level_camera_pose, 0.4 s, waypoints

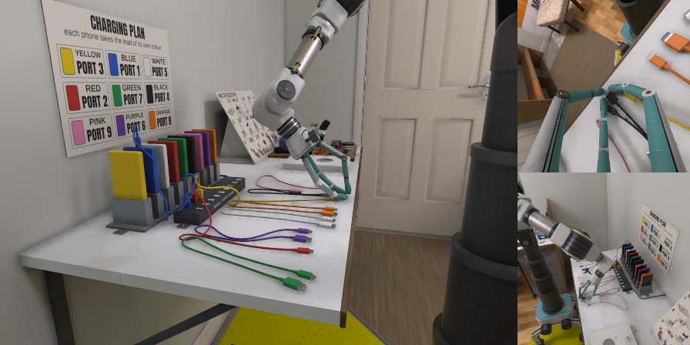R 219 269 830, 66 74 -12, -73 67 13, 14, tips 0 -4 199, 15 9 199, -15 9 199. Base. Camera 286, 0 25 97, 100 2 0
R555567457566574488427567513014t500500500i500500500m500500500 B500500500

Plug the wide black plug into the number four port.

R554567458566574488427567512018m497506501
